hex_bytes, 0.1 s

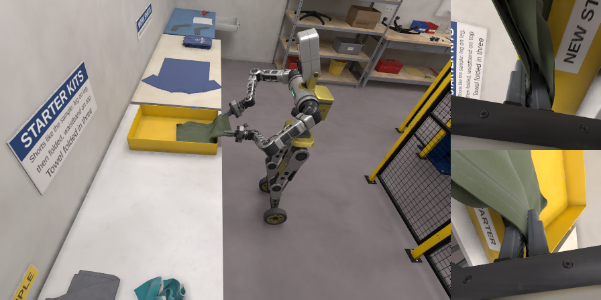R 96 1023 1426, -82 55 -20, -55 -83 -1, 7. L 116 1080 1316, -99 6 11, 6 100 1, 4. Base. Camera 2010, 7 68 73, 99 -11 0

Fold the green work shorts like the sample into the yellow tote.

7FA8158007E67E9806F1E7ED7A983975F7DE802F4B800800800
